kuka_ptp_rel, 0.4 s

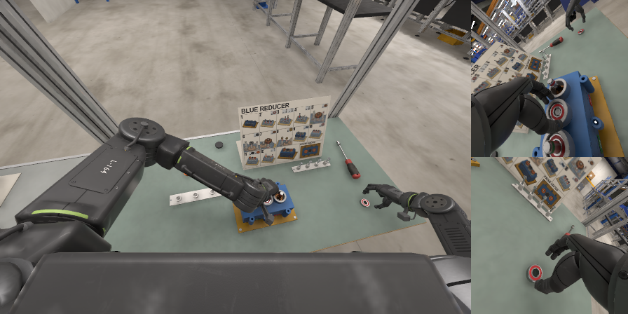R joints -28 51 25 78 87 -49 -52, 343 -566 912, 0 0 -100, 98 21 0, 48, tips 12 8 104, 20 69 106, 5 70 105, -8 33 56, -18 33 50. L joints 74 8 -116 116 24 -62 83, 325 -119 983, 0 -2 -100, -67 74 -1, 40, tips 12 -13 104, 20 -66 105, 5 -65 105, -8 -35 53, -18 -34 47. Torso joints 891. Base. Head 0 56. Camera 124 -3 1549, 56 0 -83, 0 -100 0

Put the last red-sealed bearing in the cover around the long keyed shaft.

R: GRIP(48.3)
L: PTP_REL {A1 1.29, A2 -0.47, A3 1.03, A4 1.34, A5 1.90, A6 -2.02, A7 -0.50}
L: GRIP(28.6)
L: SET_thumb({thumb_x 0.5, thumb_y -5.0, thumb_z 0.0})
L: SET_index({index_x 0.0, index_y 7.6, index_z 0.0})
L: SET_middle({middle_x 0.0, middle_y 5.1, middle_z 0.0})
L: SET_ring({ring_x 0.0, ring_y 1.0, ring_z 1.7})
L: SET_little({little_x 0.7, little_y 1.0, little_z 3.2})
